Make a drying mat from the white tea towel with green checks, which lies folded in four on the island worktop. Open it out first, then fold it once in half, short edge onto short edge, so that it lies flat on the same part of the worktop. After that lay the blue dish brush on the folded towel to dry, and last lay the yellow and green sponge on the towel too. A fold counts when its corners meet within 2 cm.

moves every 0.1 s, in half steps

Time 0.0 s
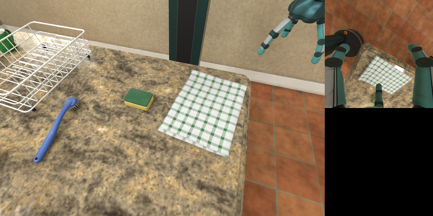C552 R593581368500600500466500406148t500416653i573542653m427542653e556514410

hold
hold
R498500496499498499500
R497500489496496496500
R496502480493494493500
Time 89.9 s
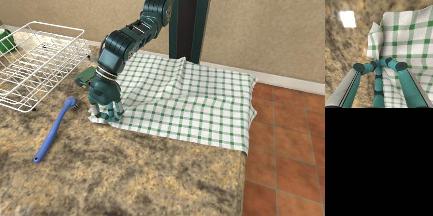C552 R450620332493598484576516563000t500497652i509505652m491505653e491571414

hold
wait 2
R500506500
R500512500t500526480i466480469m536479468
R500512500t500515488i476486480m525485480
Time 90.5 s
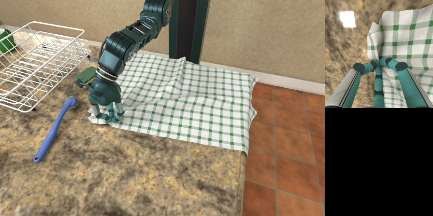C552 R450622332493598484576516563000t500497652i509505652m491505653e491571414

Rt500491498i499499495m502499495
Rt500477501i516509500m484509500
Rt500475501i519511500m480511500
Rt500477502
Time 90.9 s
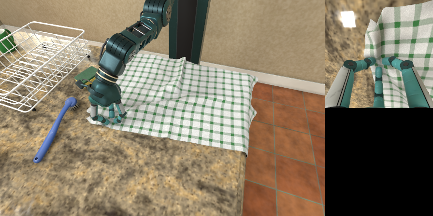C552 R450622332493598484576516563027t500478652i519511651m481511651e491571414

Rt500490500i510506501m491505501
Rt500497501i506504502
Ri505503502
Rt500501500
hold
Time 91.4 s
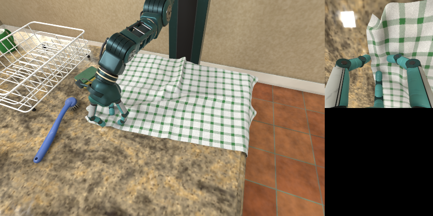C552 R450622332493598484576516563047t500468652i527515652m472516652e491570414

hold
R499478507503504497500
R498452517507508495500i504503502
R493426531510512493500i501501501
R492424553512514492500i498499500
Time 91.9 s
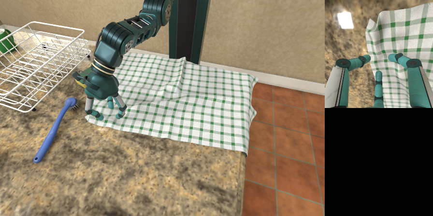C552 R449614335495599488580511560049t500469652i530518653m472516652e490569413

R489442577515516492500i497498499
R488470598515514492500
R486490607512514492500
R484498611510514495500
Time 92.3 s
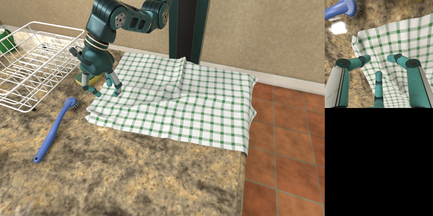C552 R447606351498600496585503553047t500469652i528516653m472516652e488576419

R486502610506514497500
R487502605504512498500
R489502588504510498500
R493502564503508500500
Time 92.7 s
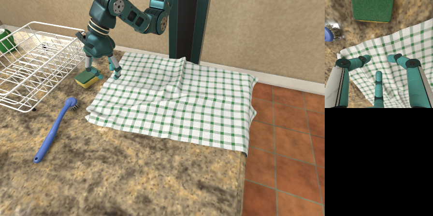C552 R444606374500600499590501544047t500469652i528516652m472516652e487587429

R496502534
hold
hold
R500500500501500499500
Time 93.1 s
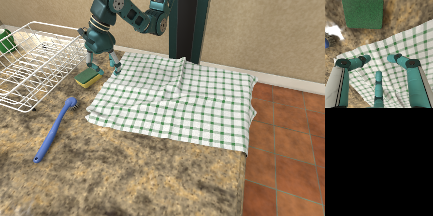C552 R444606379500600500591501542047t500469652i528516652m472516652e487589431

hold
R504500498t500497500i503501500m498501500
R524502489500492500500t500496500i503502500m497502500
R549504480500484500500t500497500m498501500
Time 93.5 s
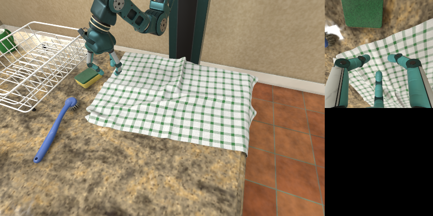C552 R444606379500600500591500542049t500467652i529516652m472516652e487589431

R577504467500474500500t500493500i506503500m494504500
R595504460500468500500t500497500i502501500m497502500
R603504456500466500500t500493500i506504500m493504500
R604506455500466500500t500498500i502501500m498501500
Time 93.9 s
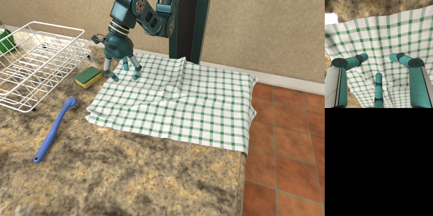C552 R463607371500600500579500561061t500461652i533519653m466519653e496591429

R603506454500468500500t500493500i507504500m494504500
R603506454500470500500t500491500i509505500m492505500
R604506455499472499500
R604506455499474499500t500495500
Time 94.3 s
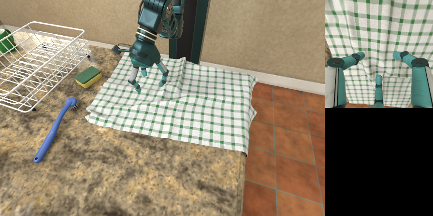C552 R484608361499600500564500577080t500451652i542524653m458524653e506591426

R604506455501474499500
R604504455500472500500
R604506455499470499500
R602506455499470499500
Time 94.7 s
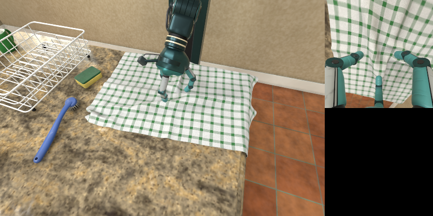C552 R505609352500600500548500588084t500450652i544525653m457525653e516588422

R600506457499470499500
R596504458499470499500
R581504466499474499500
R558502475500482500500
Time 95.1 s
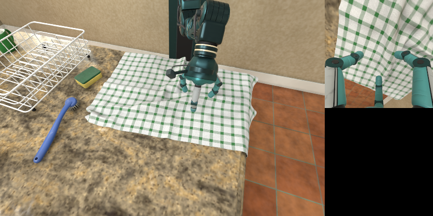C552 R525610344500600500529500596084t500450652i544525653m457525653e524584418

R531502487500490500500
R510500495
R500500500499500499500
hold
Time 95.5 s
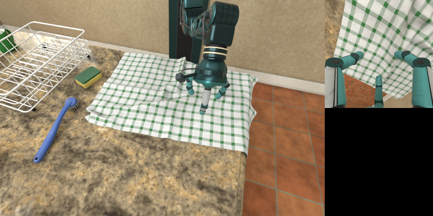C552 R529611342500600500524500597084t500450652i544525653m457525653e526582417

R499502499
R498518490500498500500
R498536482
R498550482500498500500
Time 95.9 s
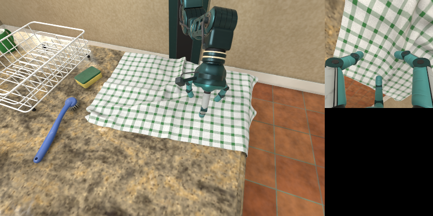C552 R529614340500600500524500597084t500450652i544525653m457525653e526582417

R499550486
R500542494
R498530496
R490516485
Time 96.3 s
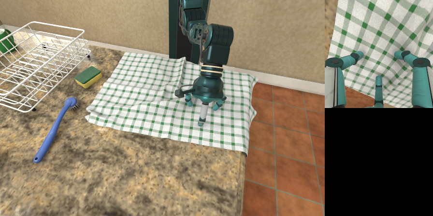C552 R528623338500600500523500597084t500450652i544525653m457525652e525583418

R480506471500502500500
R476506461500504500500
R474506457
R473506459499504501500
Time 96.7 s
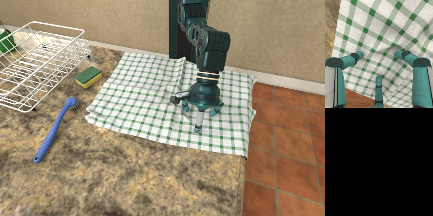C552 R524623332500600501525499597085t500450652i544525652m456526652e524577413

R473506459499504501500
R474506460497504500500
R475506463499504499500
R484506477
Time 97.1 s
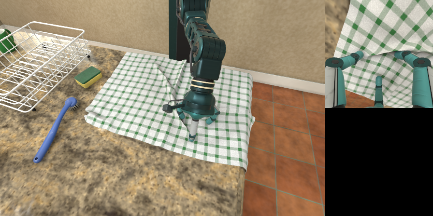C552 R520623324500600500527499596085t500450652i544525652m456526652e521566406

hold
R500504497499500501500
Ri499499500
R499506499
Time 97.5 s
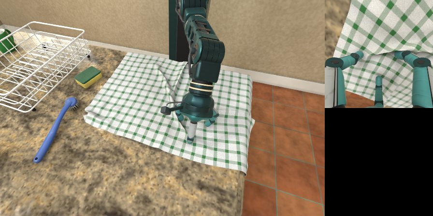C552 R519623323500600500528500596085t500450652i544526652m456525652e521563405

hold
hold
Ri499500501
R499504499t500502500i498499500m502499500
R494484503500502500500t500505500i495497500m505497500
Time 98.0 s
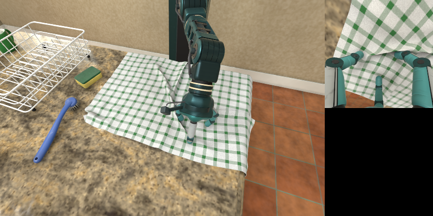C552 R519623323500600500528500596085t500450652i544525652m456525652e521563405

R488460508500504500500t500507500i494497500m506497500
R472432518499508501500t500511500i491495500m509495500
R457420531500512500500t500512500i490494500m510494500
R437436551500516500500t500512500i490494500m510494500
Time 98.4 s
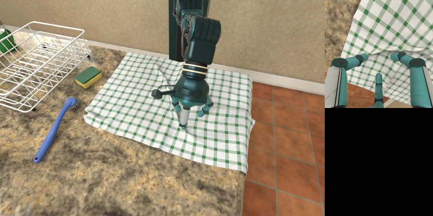C552 R512609327500600499534501594060t500463652i533519652m466519652e519568408

R420466563500518500500t500505500i496498500m505497500
R409494571503518500500t500503500i496498500m504498500
R406502569503520500500t500502499m503498499
R407504572503520500500t500508498i491495497m509495497
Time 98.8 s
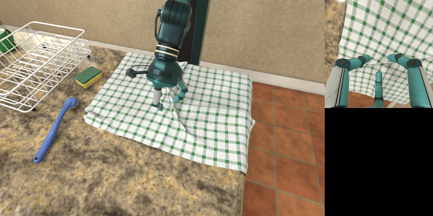C552 R494608341500600499547501588048t500469652i529516652m472516652e511579414

R407502572503522500500t500501500i498499500m502499500
R407502572501522501500t500504499i494497498m505497499
R408504570501522501500t500496502i503501502m497502502
R408504570501522501500t500497501i502501501m498501501
